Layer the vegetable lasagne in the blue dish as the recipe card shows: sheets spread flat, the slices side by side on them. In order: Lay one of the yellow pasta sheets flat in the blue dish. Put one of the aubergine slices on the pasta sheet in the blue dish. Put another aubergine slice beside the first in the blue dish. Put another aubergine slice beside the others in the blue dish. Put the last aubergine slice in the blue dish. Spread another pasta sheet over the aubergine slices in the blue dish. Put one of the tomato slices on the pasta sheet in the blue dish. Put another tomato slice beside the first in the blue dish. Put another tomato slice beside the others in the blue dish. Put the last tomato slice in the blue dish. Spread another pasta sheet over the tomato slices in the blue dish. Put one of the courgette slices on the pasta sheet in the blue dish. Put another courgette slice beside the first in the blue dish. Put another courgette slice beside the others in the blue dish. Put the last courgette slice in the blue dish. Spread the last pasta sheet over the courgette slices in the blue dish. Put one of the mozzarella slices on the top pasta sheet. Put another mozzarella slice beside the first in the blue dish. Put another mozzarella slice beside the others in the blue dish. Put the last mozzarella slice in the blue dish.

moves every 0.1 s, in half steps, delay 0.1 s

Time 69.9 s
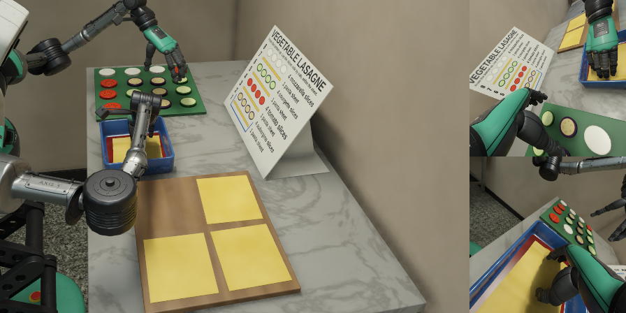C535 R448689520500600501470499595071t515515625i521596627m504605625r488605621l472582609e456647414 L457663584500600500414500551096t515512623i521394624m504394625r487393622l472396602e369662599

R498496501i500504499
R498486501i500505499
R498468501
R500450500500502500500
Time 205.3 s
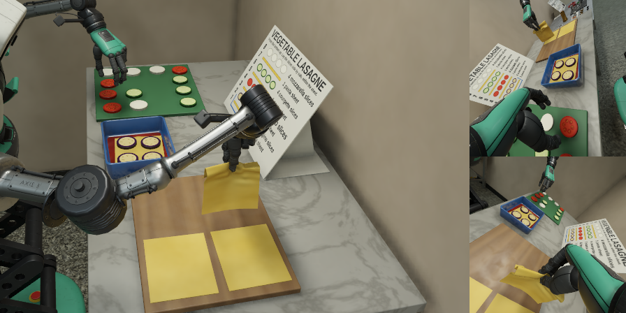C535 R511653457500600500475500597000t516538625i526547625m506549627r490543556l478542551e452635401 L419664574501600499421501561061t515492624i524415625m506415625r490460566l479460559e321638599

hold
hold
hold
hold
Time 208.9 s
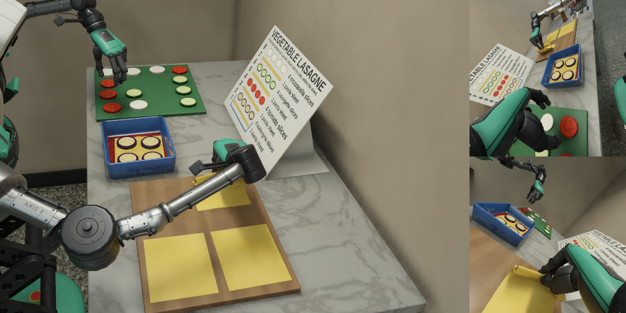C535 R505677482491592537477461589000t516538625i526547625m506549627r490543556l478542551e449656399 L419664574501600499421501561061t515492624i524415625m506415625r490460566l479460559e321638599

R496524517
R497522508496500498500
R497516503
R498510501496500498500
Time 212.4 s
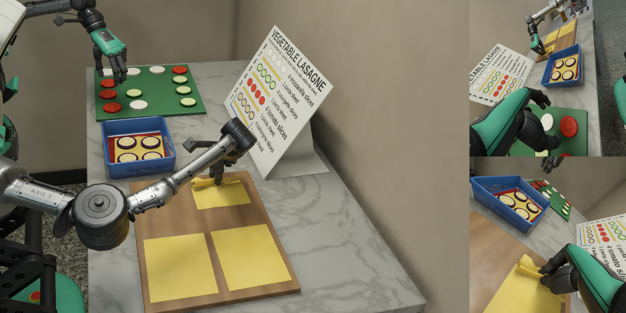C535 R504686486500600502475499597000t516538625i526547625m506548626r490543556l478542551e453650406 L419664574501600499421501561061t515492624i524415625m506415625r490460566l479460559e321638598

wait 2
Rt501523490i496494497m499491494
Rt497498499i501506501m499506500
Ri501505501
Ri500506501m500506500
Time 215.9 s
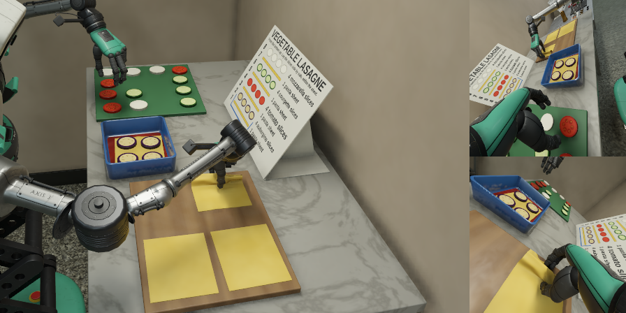C535 R503687486500600503475497597037t510525624i521576625m504577625r490543556l478542551e453651406 L419664574501600499421501561061t515492624i524415625m506415625r490460566l479460559e321638598

Rt498481498
Rt499487499
hold
hold
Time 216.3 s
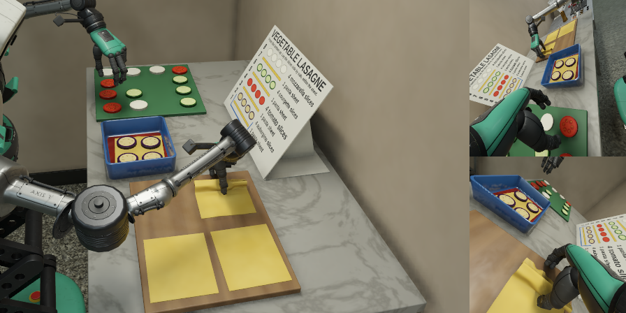C535 R503687486500600503475498597059t507503624i521576625m504577625r490543556l478542551e453651406 L419664574501600499421501561061t515492624i524415625m506415625r490460566l479460559e321638598

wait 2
R500496497
R500488497
R502478496
R502472496
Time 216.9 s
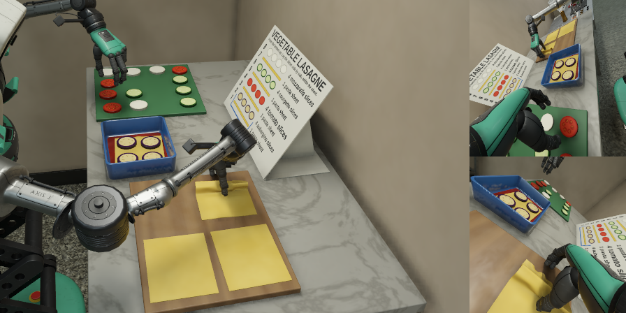C535 R504686486500600502475498597063t507498624i521576625m504577625r490543556l478542551e453650406 L419664574501600499421501561061t515492624i524415625m506415625r490460566l479460559e321638599

R502480496
hold
R500500500
hold
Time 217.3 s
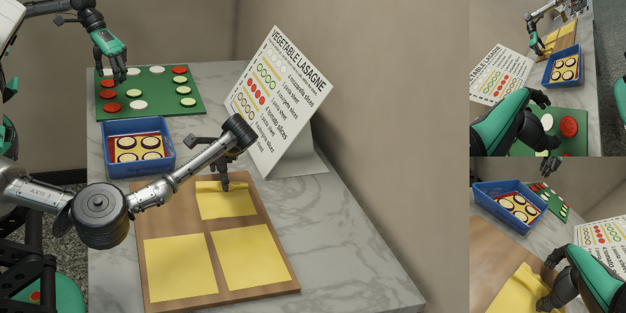C535 R504683485500600503475497597063t507498624i521576625m504577625r490543556l478542551e453649406 L419664574501600499421501561061t515492624i524415625m506415625r490460566l479460559e321638598

hold
R502498499t508503500i503496500m502496500r500497510l501497509
R503496497t508509500
R505494493t506510500i502496500m501496500r500498508
R506490489t502512500i501495500m500496500l500500502
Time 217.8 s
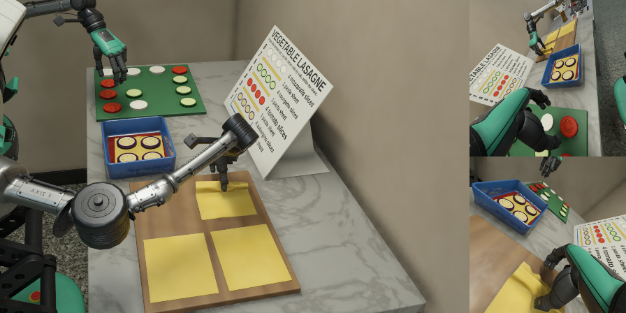C535 R504682485500600503475497597054t514504624i523573625m506573625r490540565l479539559e453649406 L419664574501600499421501561061t515492624i524415625m506415625r490460566l479460559e321638598

R509488486497500500500t501513500m500496500
R511486485t501513500i500497500m500496500
R509488486t500512500
R508490488t500503500i499497500m500498500
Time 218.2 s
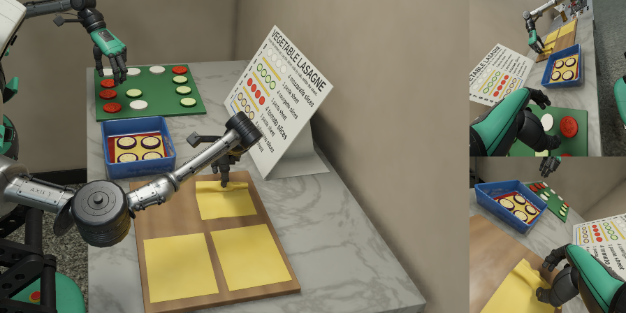C535 R506680483500600502475498597036t515517624i524569625m506569625r490540566l479539559e453648407 L419664574501600499421501561061t515492624i524415625m506415625r490460566l479460559e321638598

R505494490t501510498i499493498m500494498r500500498l500501498
R503496495497500500500t500503500i500501500m500501500r500500501l500501500
R500496497t500506499i500499500m500499500r500501500
Rt499499501i501504501m500503501r500500501l500500501
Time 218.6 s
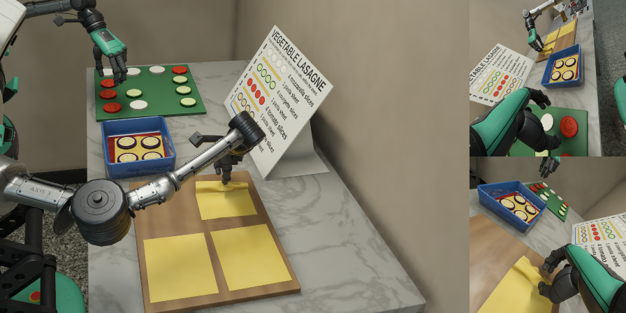C535 R507679481500600501475499597023t516527623i523564624m506565624r490540565l479539558e453647407 L419664574501600499421501561061t515492624i524415625m506415625r490460566l479460559e321638598

hold
R500500500
Ri500501500
hold
R500500497
R500500494
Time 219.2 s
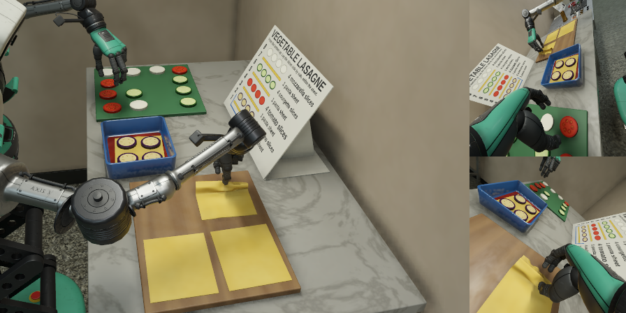C535 R507679481500600500475500597027t515526624i524568625m506568625r490540566l479540559e453647407 L419664574501600499421501561061t515492624i524415625m506415625r490460566l479460559e321638598

R502500490
R502502487
R502502485503500500500
R502506485
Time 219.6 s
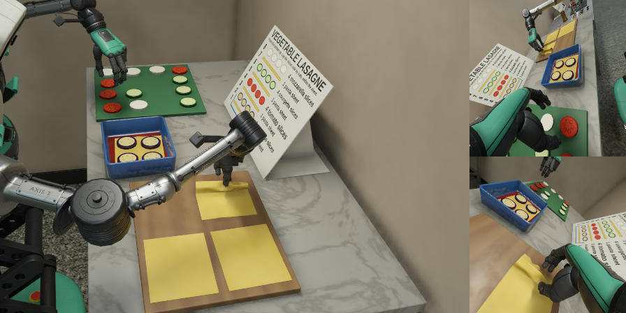C535 R508679479500600500475500597027t515526624i524568625m506568625r490540566l479540559e453647405 L419664574501600499421501561061t515492624i524415625m506415625r490460566l479460559e321638598

R504508486
R502512490
R500512497
R498514501
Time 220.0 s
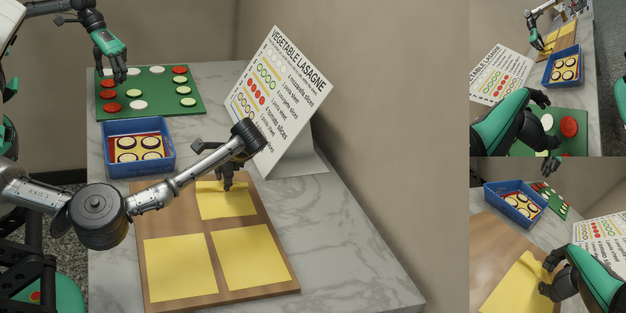C535 R508681476500600502475498597027t515526624i524568625m506568625r490540566l479540559e453648404 L419664574501600499421501561061t515492624i524415625m506415625r490460566l479460559e321638598

R500514503
R500516503
R500514503
R498510501
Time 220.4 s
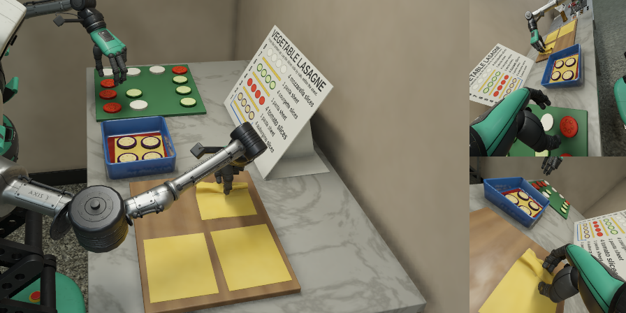C535 R508684477500600502475498597027t515526624i524568625m506568625r490540566l479540559e452649404 L419664574501600499421501561061t515492624i524415625m506415625r490460566l479460559e321638598

R498506501
hold
R500502500
hold
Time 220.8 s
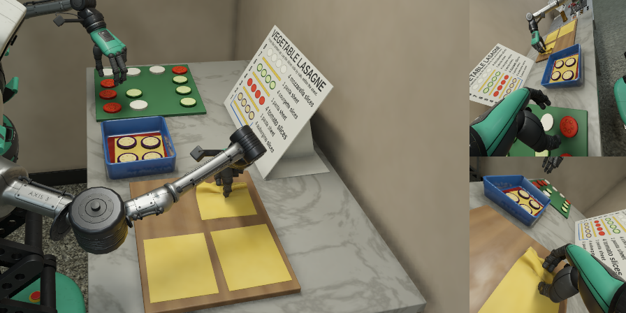C535 R508685477500600502475498597027t515526624i524568625m506568625r490540566l479540559e452650404 L419664574501600499421501561061t515492624i524415625m506415625r490460566l479460559e321638598

hold
hold
R500498497
R502496493497500500500
R502496490
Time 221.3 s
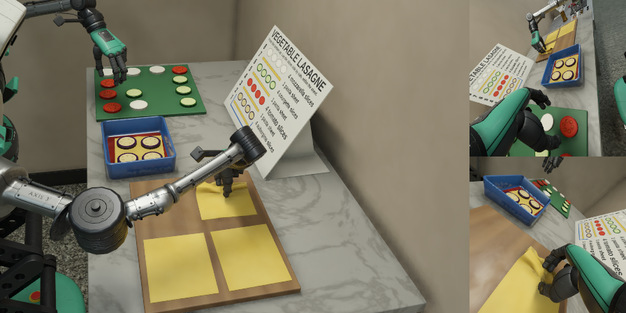C535 R508686477500600501475498597027t515526624i524568625m506568625r490540566l479540559e452650404 L419664574501600499421501561061t515492624i524415625m506415625r490460566l479460559e321638598

R502498487496500498500
R502500487e499490493
R504500486
R502502487
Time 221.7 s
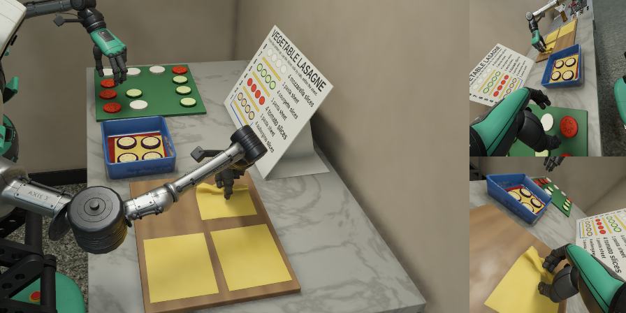C535 R509685474501600499475501597027t515526624i524568625m506568625r490540566l479540559e452649404 L419664574501600499421501561061t515492624i524415625m506415625r490460566l479460559e321638598

R502506490
R502506493
R502506496
R500508497
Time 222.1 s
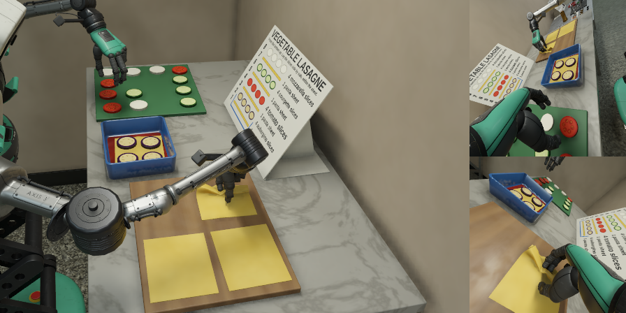C535 R509686473500600499475501597027t515526624i524568625m506568625r490540566l479540559e452649403 L419664574501600499421501561061t515492624i524415625m506415625r490460566l479460559e321638598

R499508498
R500500500
Rm500501501
R502500499
